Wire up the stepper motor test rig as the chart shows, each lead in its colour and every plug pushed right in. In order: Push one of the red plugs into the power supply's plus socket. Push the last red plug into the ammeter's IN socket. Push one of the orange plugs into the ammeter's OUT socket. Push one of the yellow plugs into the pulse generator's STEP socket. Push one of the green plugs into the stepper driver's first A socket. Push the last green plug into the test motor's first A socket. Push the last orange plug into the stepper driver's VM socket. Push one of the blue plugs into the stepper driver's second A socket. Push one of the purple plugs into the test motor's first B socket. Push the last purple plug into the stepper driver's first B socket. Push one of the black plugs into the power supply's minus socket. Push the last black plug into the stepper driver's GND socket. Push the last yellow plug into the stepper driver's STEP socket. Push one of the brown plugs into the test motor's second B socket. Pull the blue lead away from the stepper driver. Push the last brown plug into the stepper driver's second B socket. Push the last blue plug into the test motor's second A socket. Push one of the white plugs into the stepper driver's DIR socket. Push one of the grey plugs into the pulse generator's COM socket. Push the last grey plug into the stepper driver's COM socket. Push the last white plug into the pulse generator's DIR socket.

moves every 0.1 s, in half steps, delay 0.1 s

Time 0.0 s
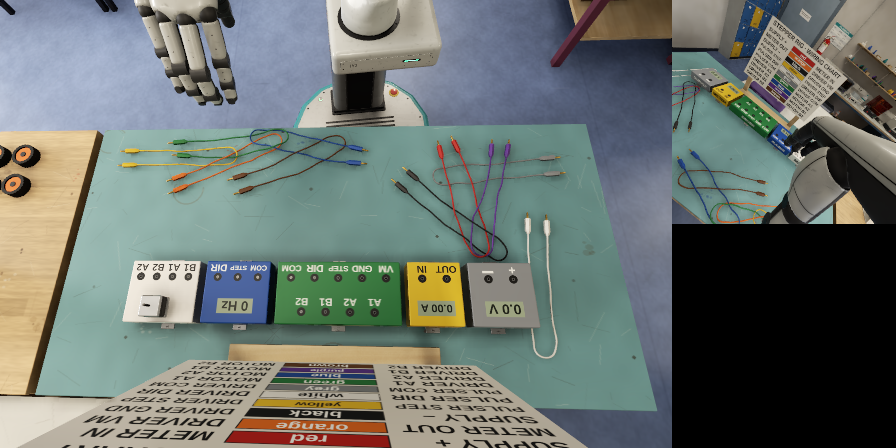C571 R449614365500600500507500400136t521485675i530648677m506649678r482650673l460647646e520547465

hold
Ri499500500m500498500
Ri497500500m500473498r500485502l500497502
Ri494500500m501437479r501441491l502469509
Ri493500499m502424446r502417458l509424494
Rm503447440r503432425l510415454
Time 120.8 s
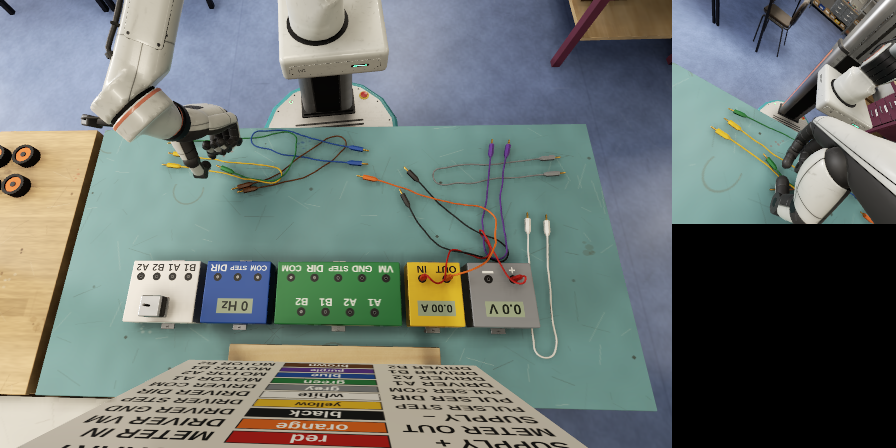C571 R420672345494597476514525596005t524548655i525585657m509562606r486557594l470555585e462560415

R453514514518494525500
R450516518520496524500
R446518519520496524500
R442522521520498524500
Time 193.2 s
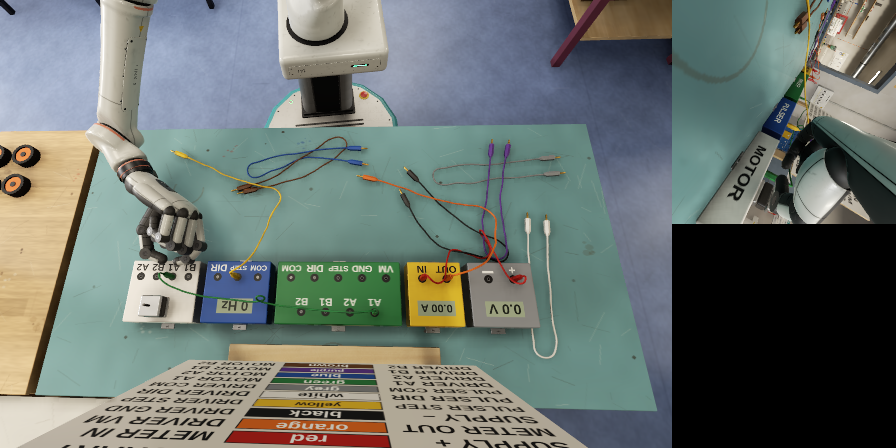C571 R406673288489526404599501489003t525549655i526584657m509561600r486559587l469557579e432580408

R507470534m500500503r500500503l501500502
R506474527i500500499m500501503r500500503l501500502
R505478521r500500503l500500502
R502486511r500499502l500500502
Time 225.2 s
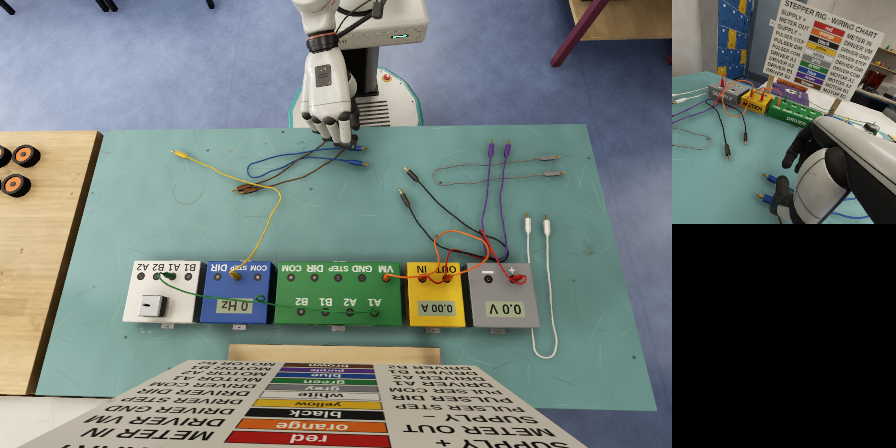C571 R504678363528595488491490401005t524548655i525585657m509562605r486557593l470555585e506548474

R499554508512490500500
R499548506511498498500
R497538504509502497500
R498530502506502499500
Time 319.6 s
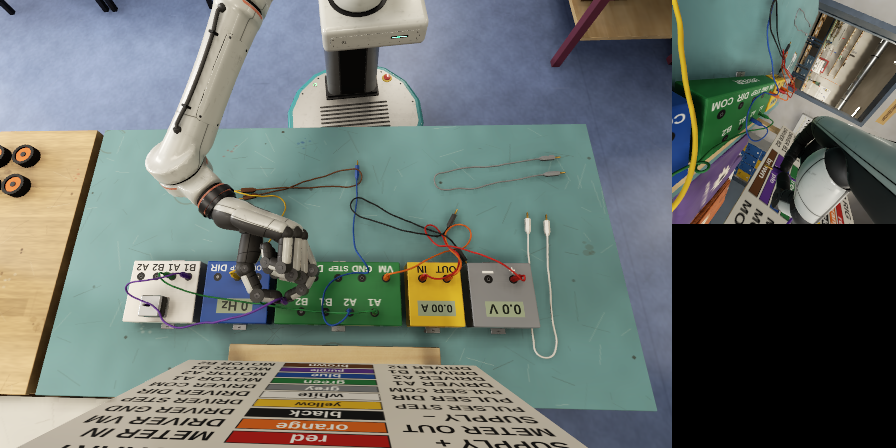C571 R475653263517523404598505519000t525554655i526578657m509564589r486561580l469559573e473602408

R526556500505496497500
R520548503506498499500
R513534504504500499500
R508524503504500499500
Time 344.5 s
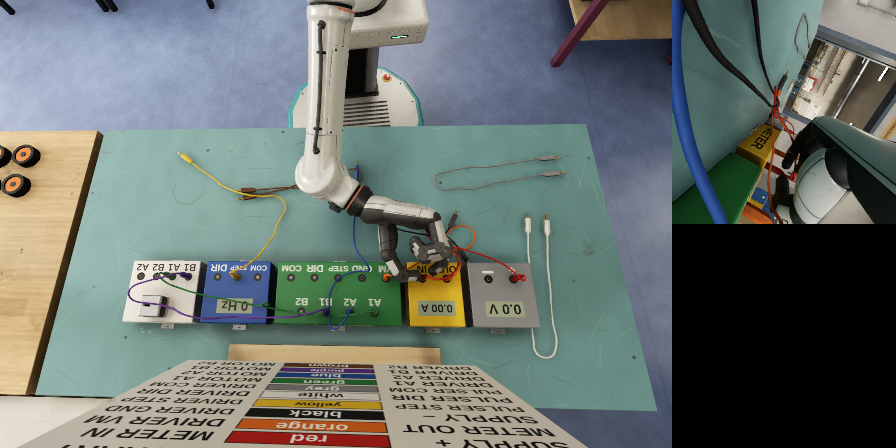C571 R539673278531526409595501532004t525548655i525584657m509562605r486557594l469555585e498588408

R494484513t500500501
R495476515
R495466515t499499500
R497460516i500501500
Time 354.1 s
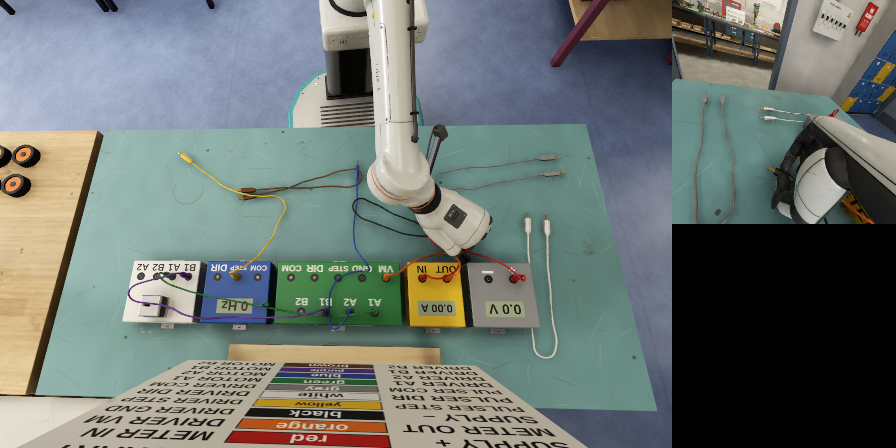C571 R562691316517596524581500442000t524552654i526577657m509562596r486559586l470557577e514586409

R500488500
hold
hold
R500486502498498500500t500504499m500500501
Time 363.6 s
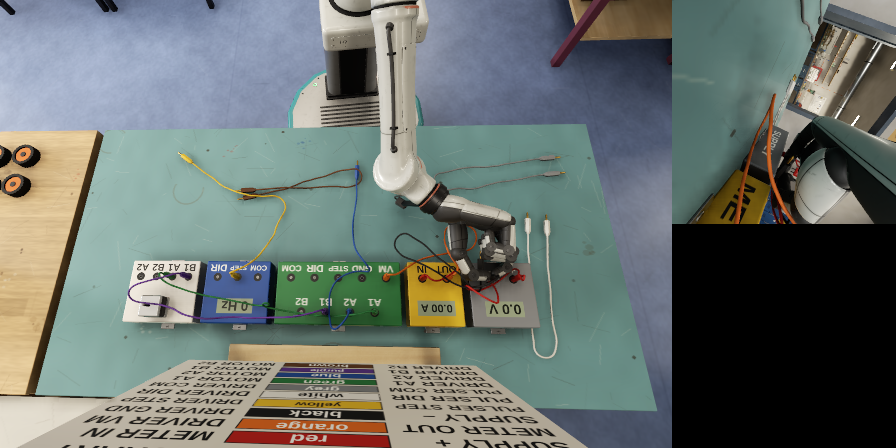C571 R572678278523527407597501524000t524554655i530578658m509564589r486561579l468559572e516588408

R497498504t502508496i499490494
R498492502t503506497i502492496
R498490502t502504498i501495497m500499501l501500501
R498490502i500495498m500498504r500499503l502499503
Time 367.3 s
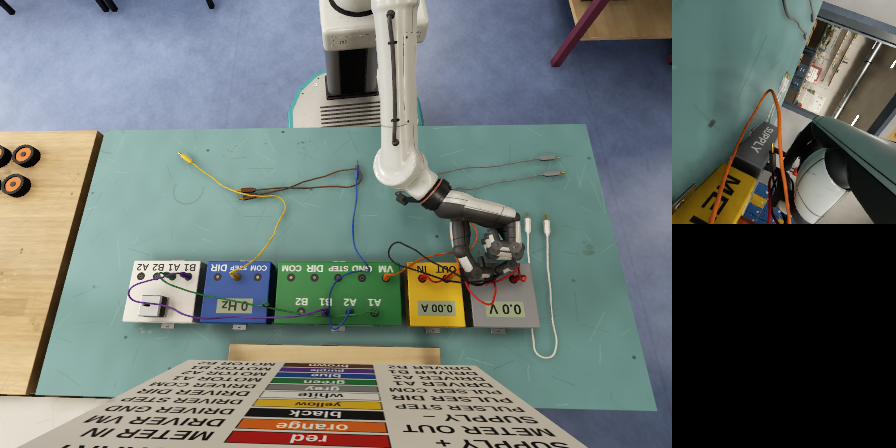C571 R572673278523528407597501524000t524555654i526579655m509563593r486559583l469558575e516585410

Rt500503499
hold
Rm500500501r500500501l501499501
hold
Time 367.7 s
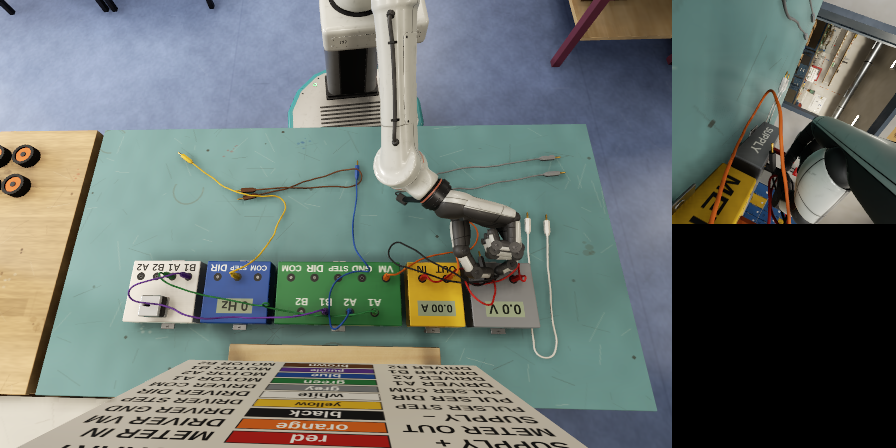C571 R572673278523528407597501524000t524555654i526579656m509563594r486559584l470557576e516585410

hold
Rm500500502r500500501l501500501
Rm500499503r500499502l501500502
R500500500m500499504r500499503l500499503
R500502500
R498504500t501503499m500500503r500500502
R498506500i500498499l501500501
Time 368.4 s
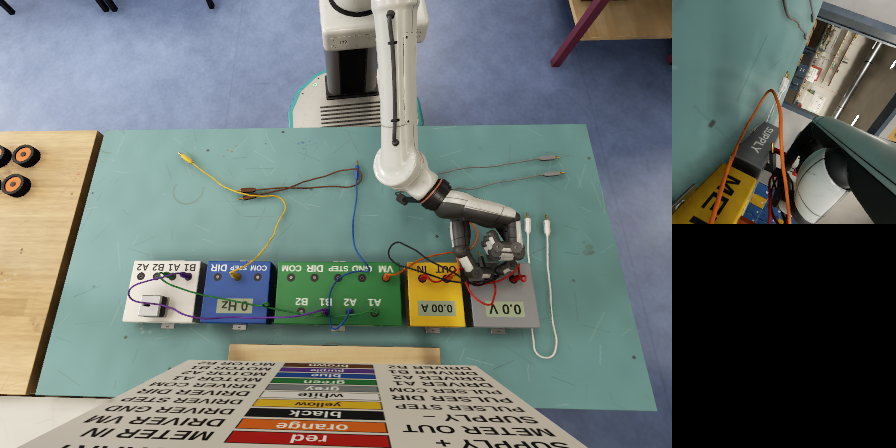C571 R572673278523527407597501524000t524555654i526579656m509562598r486558587l469556579e516586410

R498508502
R498508502
R498508500
hold
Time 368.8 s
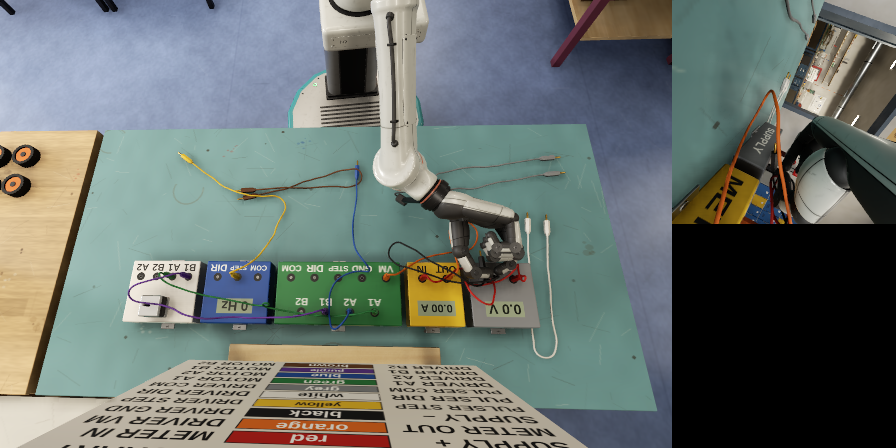C571 R572674278523527407597501524000t524555654i526579656m509562600r486558588l470556580e516586409

hold
R500504500
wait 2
R500502500
R498500500
R498496502m500500499r500500499
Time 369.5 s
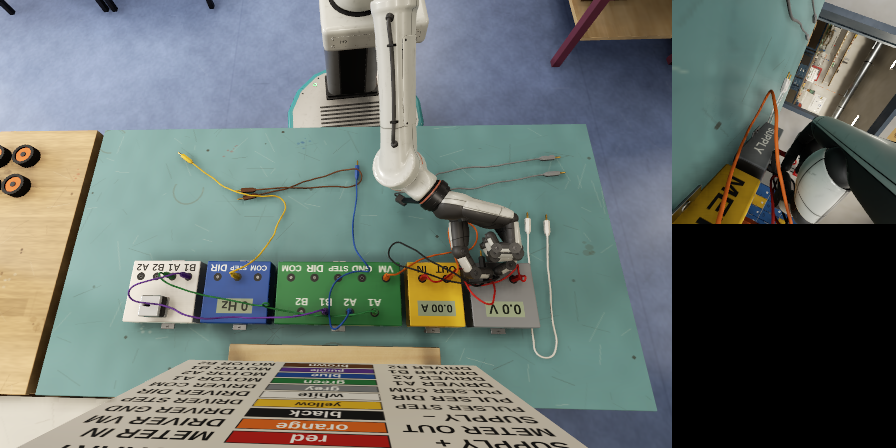C571 R572674278523528407597501524000t524555654i526580656m509562600r486558588l470556580e516586409

R498494502l500500499
R500492500m500501498r500500498l500501498
R500492500m500501497r500501497l500501498
R500492500m500501497l500501498
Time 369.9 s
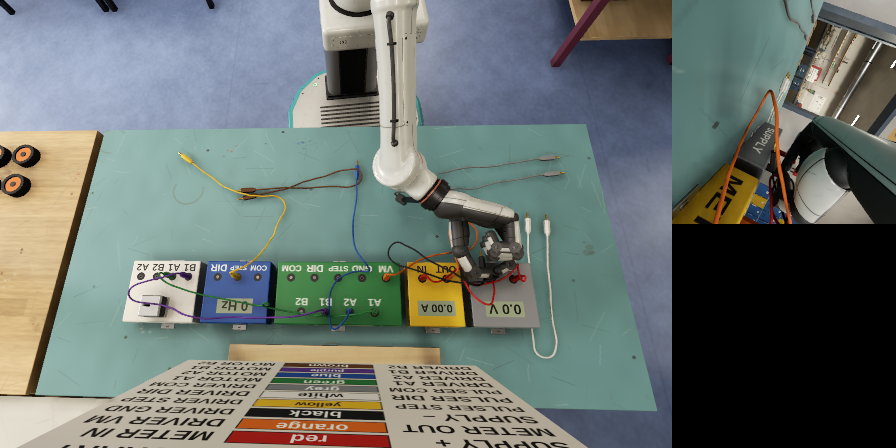C571 R572673278523528407597501524000t525556654i526579656m510562597r486559586l470557578e516585410

Rm500500497r500501497l500501498
Rm500500497l500501498
Rr499501497l500500498
hold
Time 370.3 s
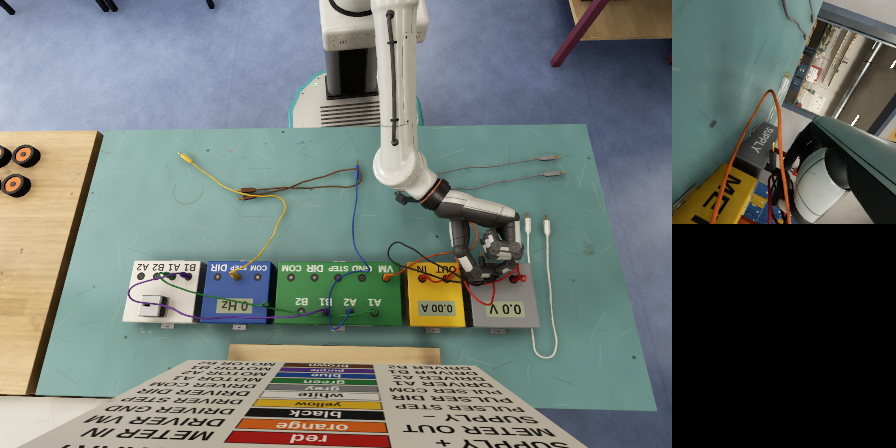C571 R572673278523528407597501524000t525556654i526578656m510563593r486560582l469558575e516585410

Rt499500500i500499500m499500502r500499502l501499501
Rt500497501i500503501m499499507r500499503l500500504
Rt499494501i499505501m500499506r500498509l500499505
Rt500494501
Rm500500503r500499507l500500502
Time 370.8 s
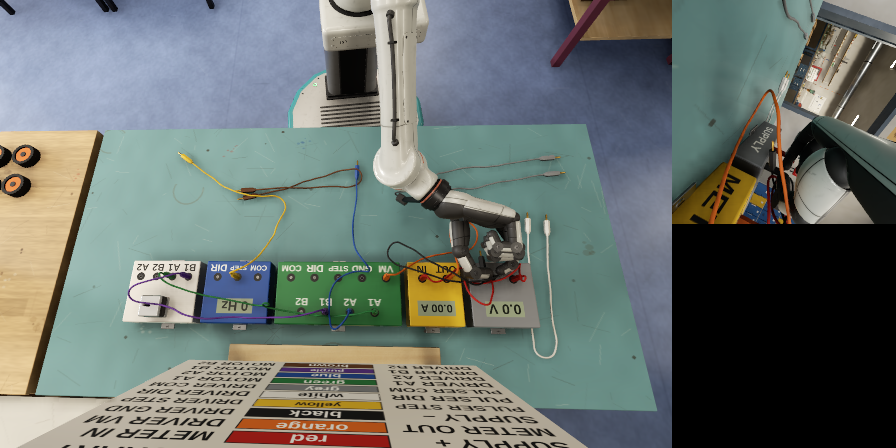C571 R572673278523528407597501524000t524551654i525583657m509562599r486557591l469557580e516585410

Rt500499500m500500503r500500503l501500502
Rm500500503r500500502l501500502
R499498504m500500503l501500502
R499496508m499500503l500500502
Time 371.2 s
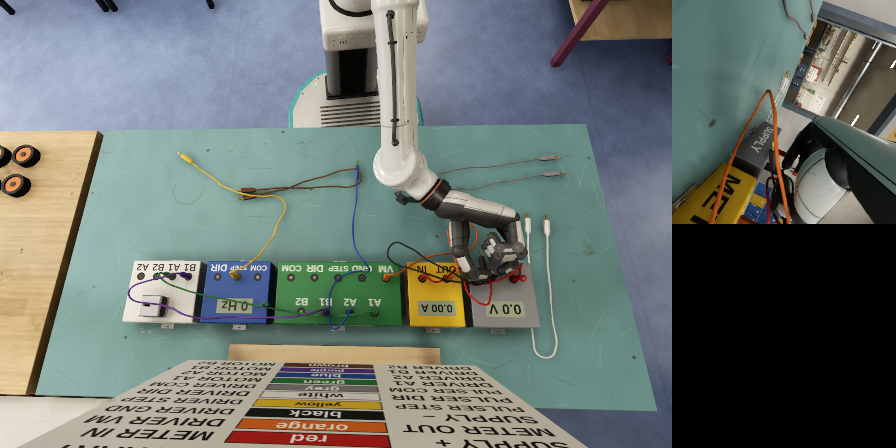C571 R572673278523528407597501524001t524550654i525584657m509561603r486557594l469557582e516585410

R496494512l500499502
R493494519
R491492527m500501501l501499501
R490488535
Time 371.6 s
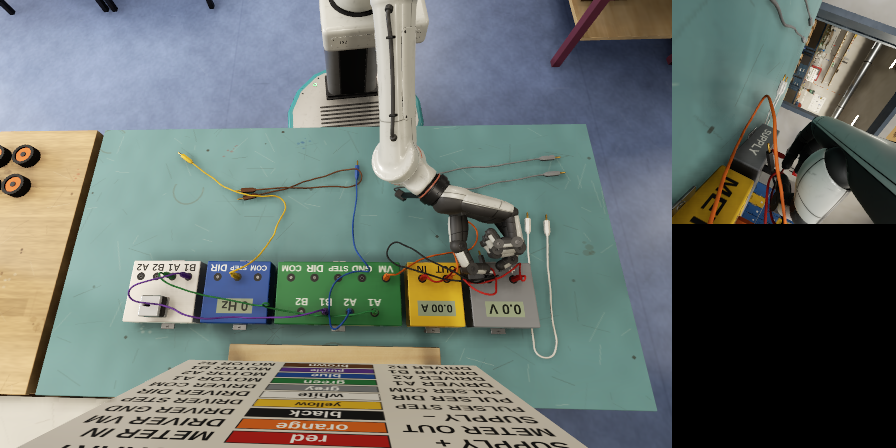C571 R571672282523527407597501524001t524550654i525584657m509561605r486557594l469556584e515582412

R490482537
R490482537
R490480533
R491480527
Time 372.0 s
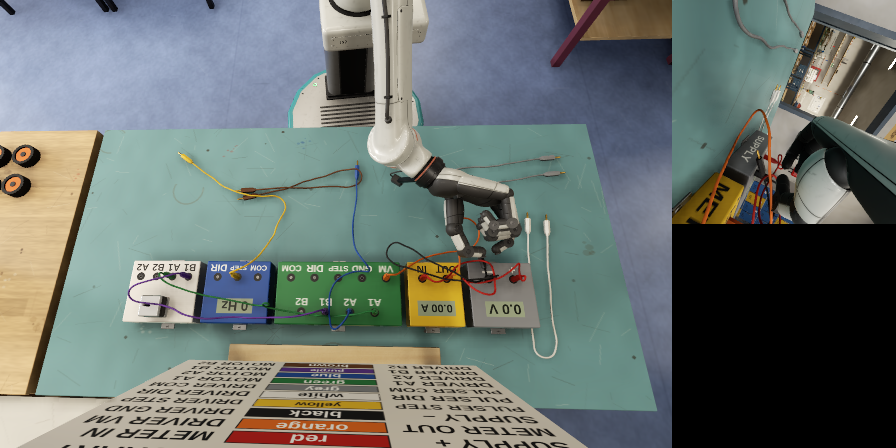C571 R569668290523527407597501524002t524550654i525584657m509562605r486557594l470556585e514576417

R495480519
R498488512
hold
hold
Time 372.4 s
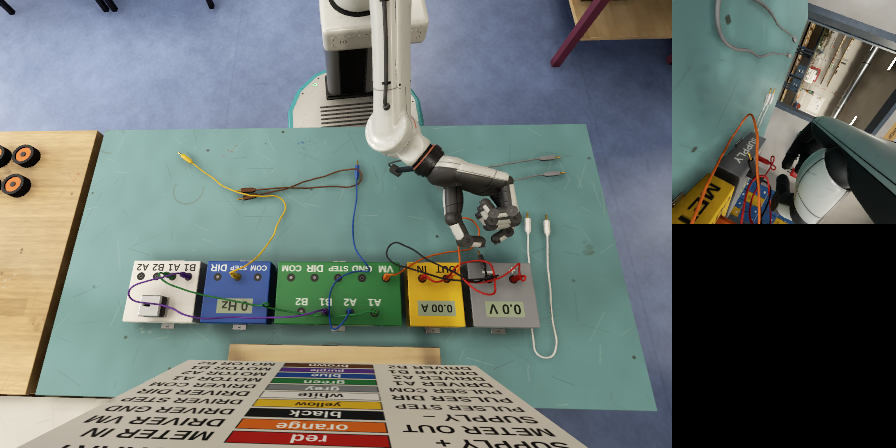C571 R568666292523528407597501524002t524550654i525584657m509562605r486557594l470556585e514573420

hold
R497494504502498498500t500498500i500501500
R495490505507498497500
R495484507509498495500
R496482510513496496500
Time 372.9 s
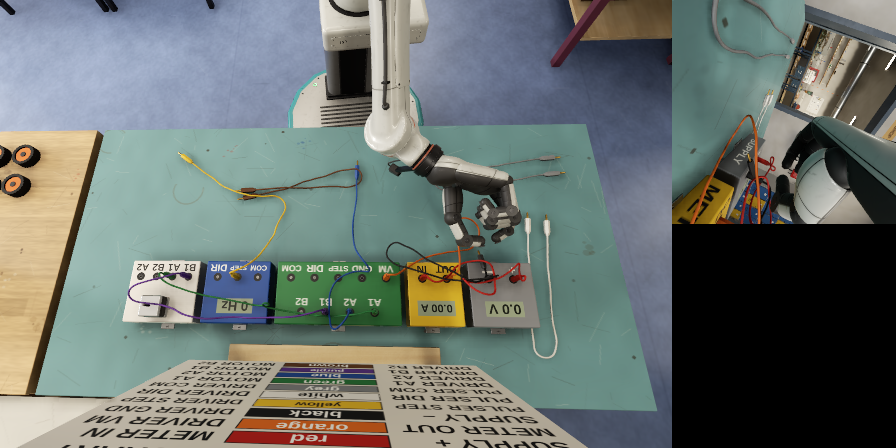C571 R568665293524530408597498525004t524549654i525585657m509562605r486557594l470556585e513572421

R496480512517496495500
R496480512517496495500
R498484512519496497500
R498484510519496497500
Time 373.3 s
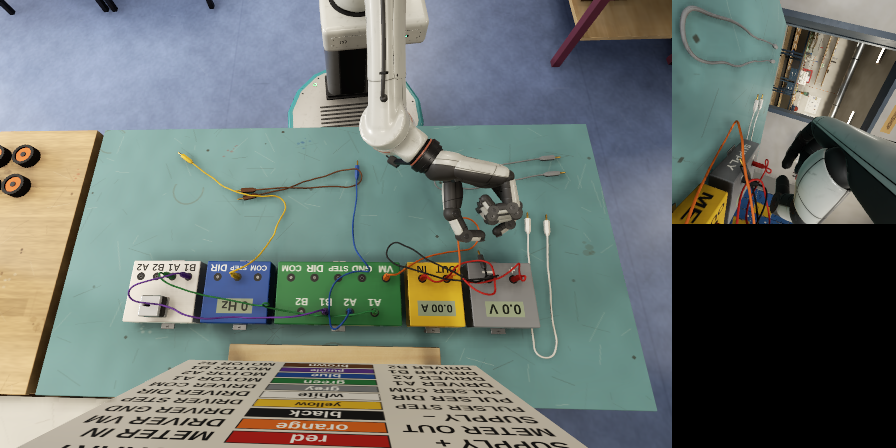C571 R568662295528540413596492527004t524548654i525585657m509562605r486557594l470556585e512570423

R498482510519496497500
R500486510518498499500
R500490510520498499500
R500494510520498499500
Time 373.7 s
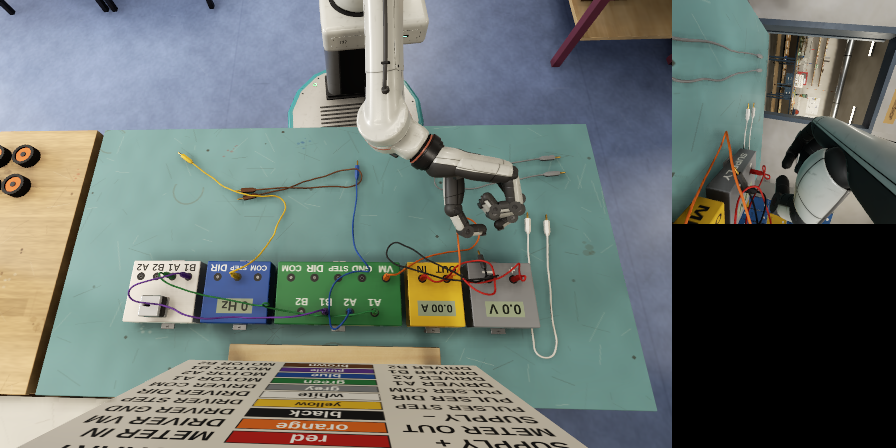C571 R568660298531552420595487528004t524548654i525585657m509562605r486557594l470556585e512569424

R499500506520500501500
R500506500520500503500
R500508498520500503500
R500506498520500503500
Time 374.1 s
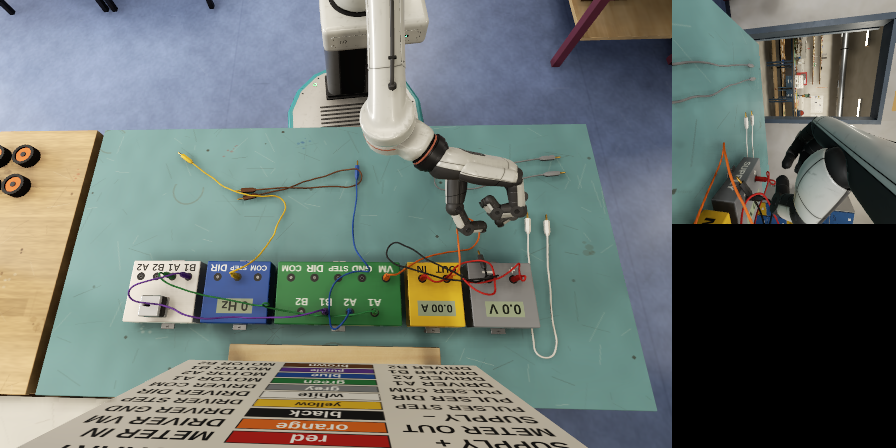C571 R568662299530565430595484526004t524548654i525585657m509562605r486557594l470556585e512571422

R500506498520502503500
R500508498519504505500
R502506498519504505500
R502504498519504507500
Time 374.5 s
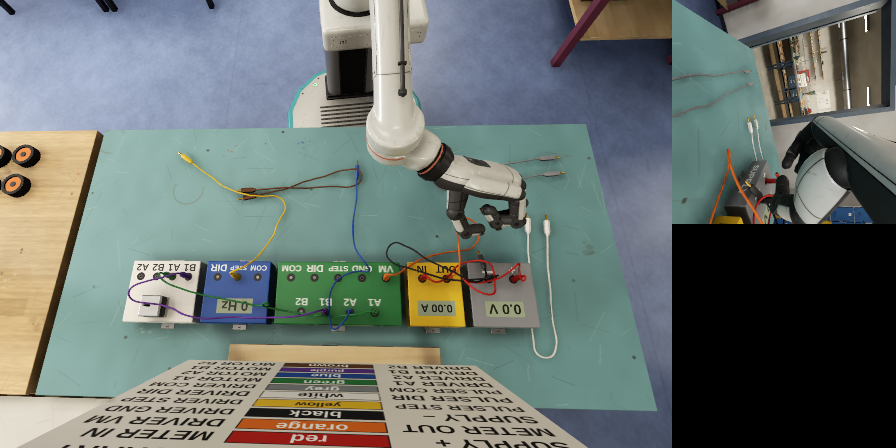C571 R568664299527576440596483521004t524548654i525585657m509562605r486557594l470556585e513574419

R500508498517506507500
R501508496517506507500
R503508496517506507500
R503508496515508509500
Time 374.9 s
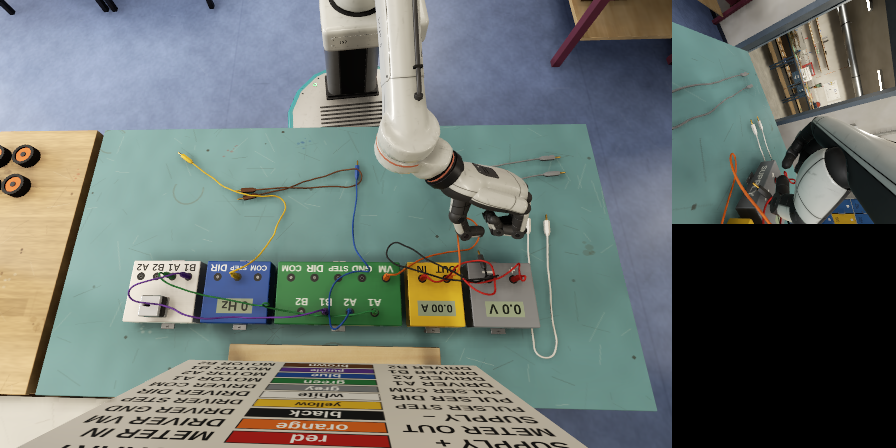C571 R569667298520585451598486515004t524548654i525585657m509562605r486557594l470556585e514577416

R502506498515510509500
R502508498515510509500
R503510496514510511500
R503510494514512511500
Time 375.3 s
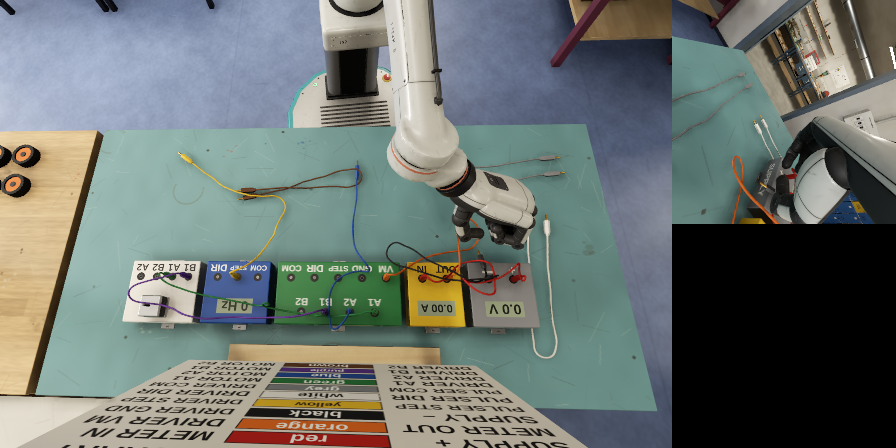C571 R569670298511591461599491507004t524548654i525585657m509562605r486557594l470556585e517580414

R503512494512514510500
R503516494511512510500
R503520496509510508500
R501520494507508505500
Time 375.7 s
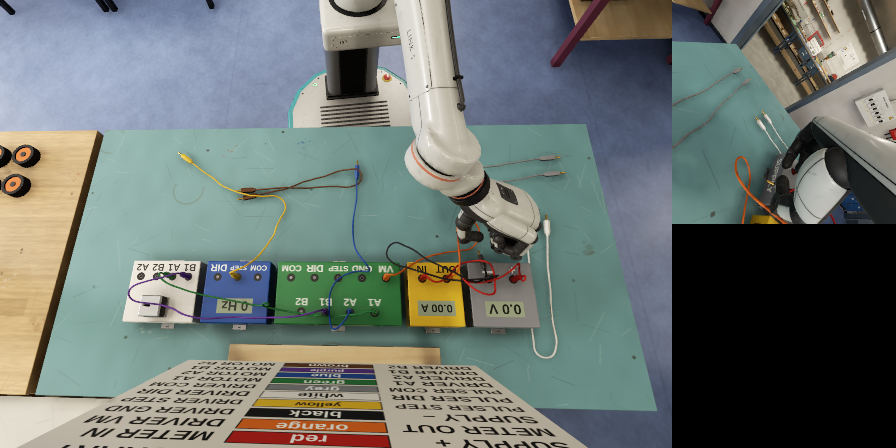C571 R569674297501595470600499497004t524548654i525585657m509562605r486557594l470556585e520585411

R501522494504504503500
R501522496
R498512500500500500500
hold
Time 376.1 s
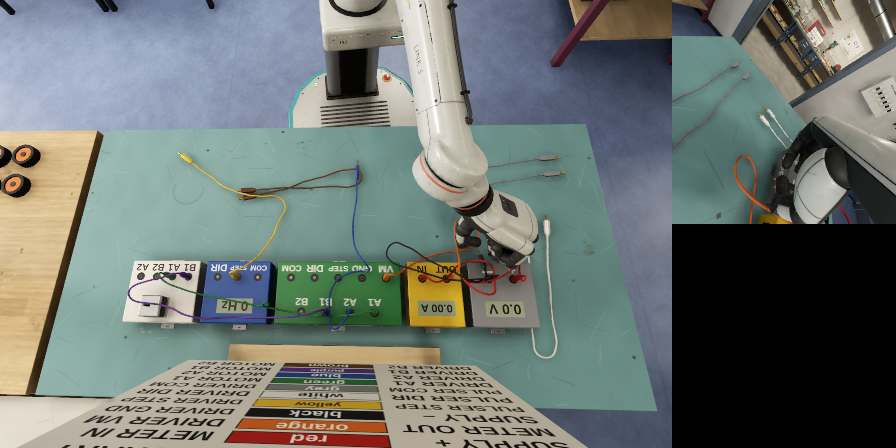C571 R569680296498596473600501494004t524548654i525585657m509562605r486557594l470556585e520588409

hold
R500498502
R500500500
R498504500
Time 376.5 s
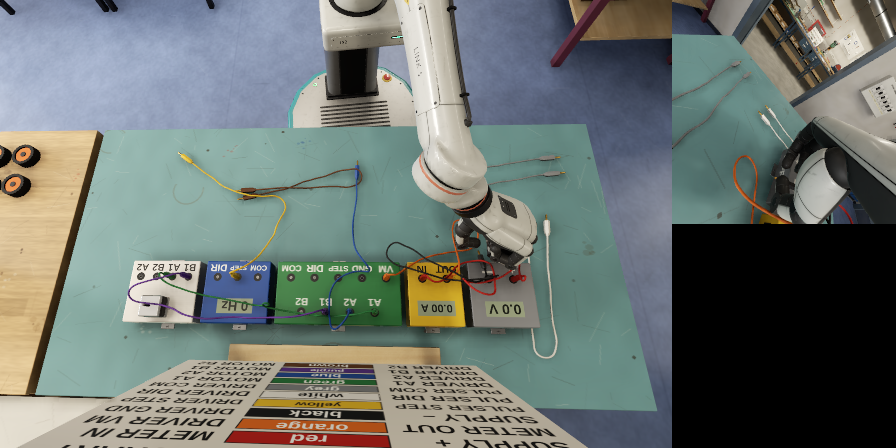C571 R569680296498596473600501494004t524548654i525585657m509562605r486557594l470556585e520588408

R498506498
R497510493
R498512489
R496510487
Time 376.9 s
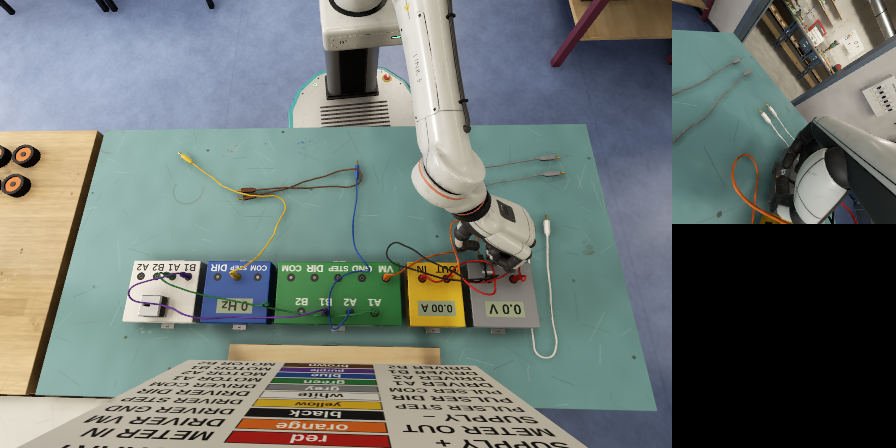C571 R569682294498596473600501494004t524548654i525585657m509562605r486557594l470556585e520591407

R496506485
R497500483
R499494484
R498490488
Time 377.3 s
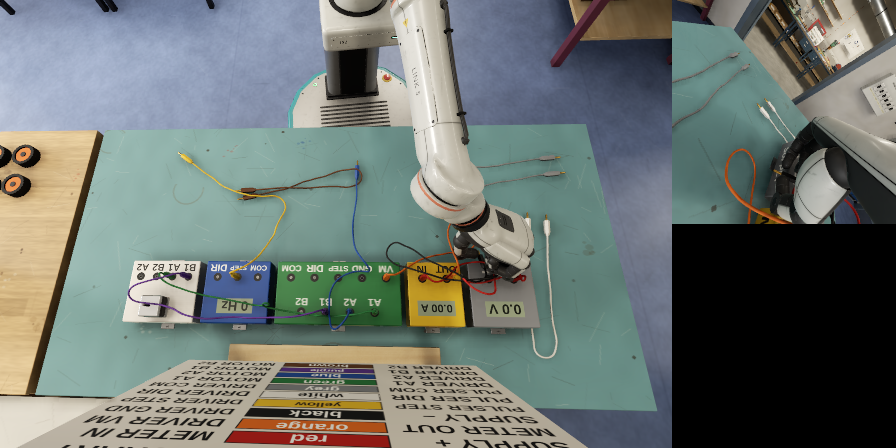C571 R569683290498596473600501494004t524548654i525585657m509562605r486557594l470556585e521596404

R497488491
R497490493
R497494495
hold
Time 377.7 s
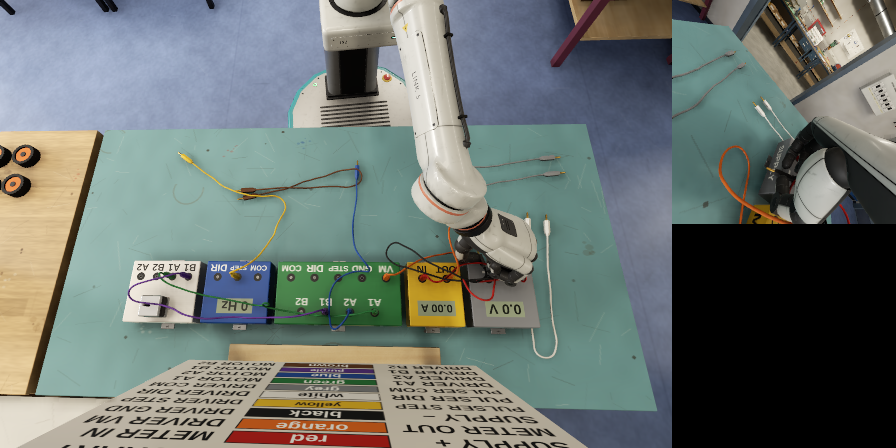C571 R569681288498596473600501494004t524548654i525585657m509562605r486557594l470556585e520598403

hold
hold
hold
R498496502
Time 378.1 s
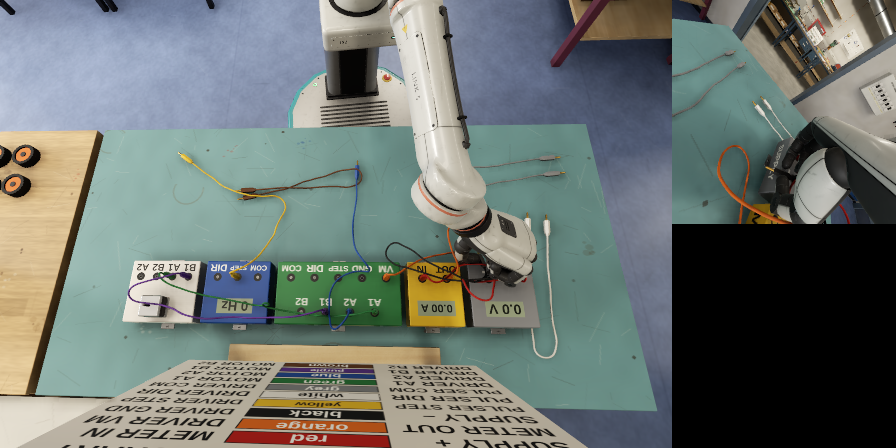C571 R569681288498596473600501494004t524548654i525585657m509562605r486557594l470556585e520598403

Rt500503500i500497499
Rt500506500i500494500
R498498502t500505500
Rt500504500i501495500
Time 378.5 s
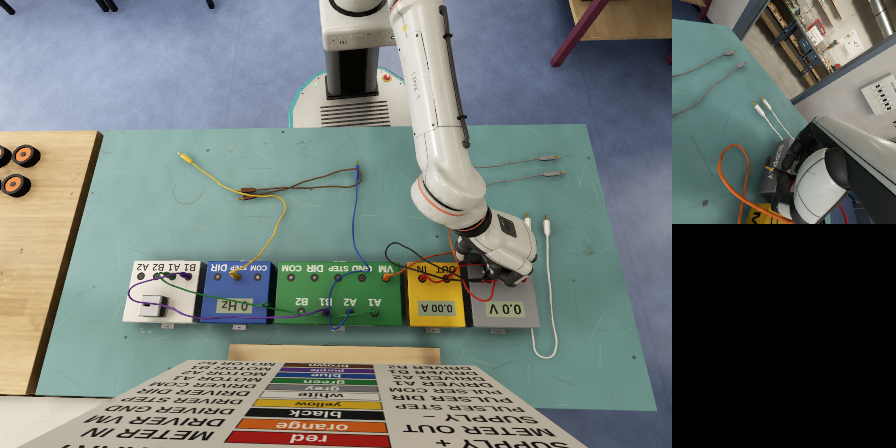C571 R569681288498596473600501494000t524553654i526581657m509562605r486557594l470556585e520598403

Rt500503500i501494499
Rt500499500i500498499
Rt500502498i500496497m500500498r500500498l500500498
Rt501504497i501494497m500499495r500500496l501500496
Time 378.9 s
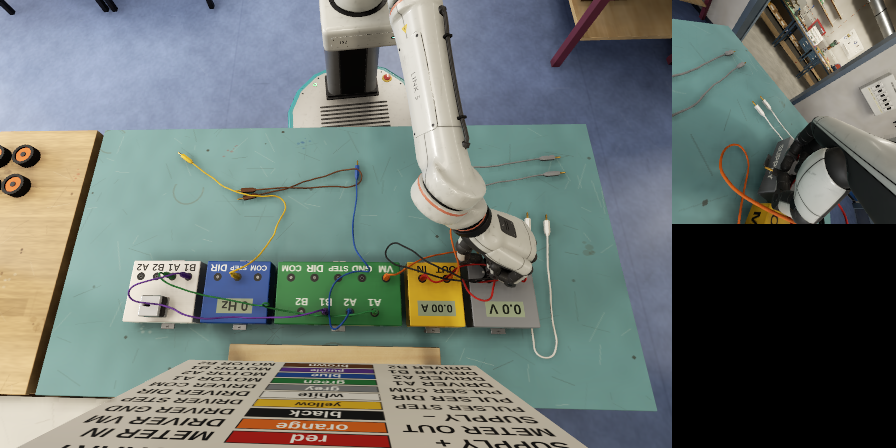C571 R568681288498596473600501494000t524553655i526579657m509562605r486557594l470556584e520598403

Rr500500496
Ri501495498m500500495r500500496l501501496
Rm500500495r500500496l501501496
Rt500505498r500501496
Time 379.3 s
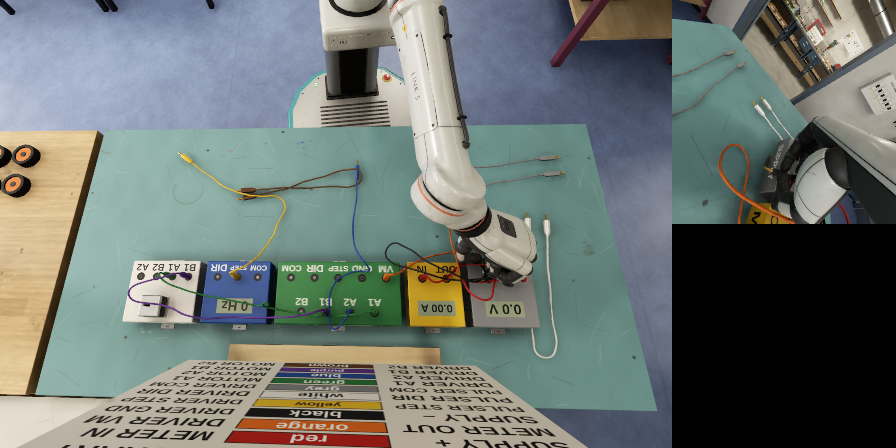C571 R568681288498596473600501494000t525552655i526578657m509561598r486557588l470557579e520598403

Rm500500496r500501496l500501497
hold
Rm500501497r500501497l500501498
hold
